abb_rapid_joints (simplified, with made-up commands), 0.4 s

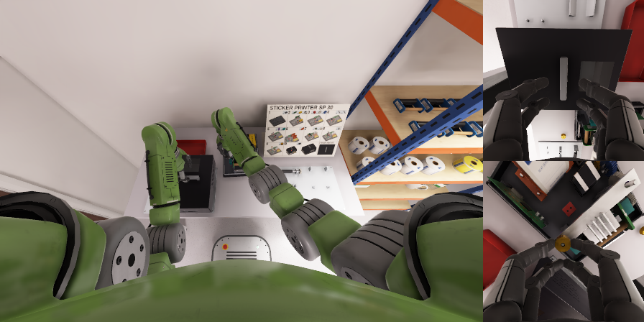R joints -30 28 25 45 139 120 -63, 555 72 113, 1 0 -100, -62 -78 0, 20, tips 19 -18 146, 18 17 146, -18 5 146, -18 -6 146. L joints 10 -37 80 70 120 147 -69, 413 254 183, 0 0 -100, 100 0 0, 46, tips 18 31 147, 18 -31 146, -18 -31 147, -18 31 146. Torso joints 847. Base. Head 0 60. Camera 101 1 827, 50 0 -87, 0 -100 0
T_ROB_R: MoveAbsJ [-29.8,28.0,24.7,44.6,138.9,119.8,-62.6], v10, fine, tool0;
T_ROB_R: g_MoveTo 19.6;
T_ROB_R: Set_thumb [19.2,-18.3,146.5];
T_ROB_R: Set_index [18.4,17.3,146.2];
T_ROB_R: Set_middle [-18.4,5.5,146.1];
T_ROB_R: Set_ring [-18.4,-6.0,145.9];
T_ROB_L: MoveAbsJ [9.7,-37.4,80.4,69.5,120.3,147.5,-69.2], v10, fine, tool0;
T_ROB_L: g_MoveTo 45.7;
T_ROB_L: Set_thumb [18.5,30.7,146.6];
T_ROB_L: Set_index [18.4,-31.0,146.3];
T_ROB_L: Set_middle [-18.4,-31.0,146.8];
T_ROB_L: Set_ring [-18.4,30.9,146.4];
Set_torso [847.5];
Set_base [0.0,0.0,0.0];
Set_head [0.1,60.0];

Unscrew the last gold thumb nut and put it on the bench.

T_ROB_R: MoveAbsJ [-29.6,25.4,27.9,44.4,138.8,120.1,-80.6], v40, fine, tool0;
T_ROB_R: g_MoveTo 4.6;
T_ROB_R: Set_thumb [18.8,-9.7,143.4];
T_ROB_R: Set_index [19.4,6.4,142.3];
T_ROB_R: Set_middle [-18.4,-5.3,141.1];
T_ROB_R: Set_ring [-18.4,4.7,140.9];
T_ROB_L: MoveAbsJ [9.7,-37.6,80.4,69.7,120.4,147.5,-69.3], v10, fine, tool0;
T_ROB_L: g_MoveTo 46.5;
T_ROB_L: Set_thumb [18.5,30.9,146.6];
T_ROB_L: Set_index [18.4,-31.9,146.0];
T_ROB_L: Set_middle [-18.4,-31.7,146.5];
T_ROB_L: Set_ring [-18.4,31.2,146.1];
Set_base [-0.1,0.1,0.0];
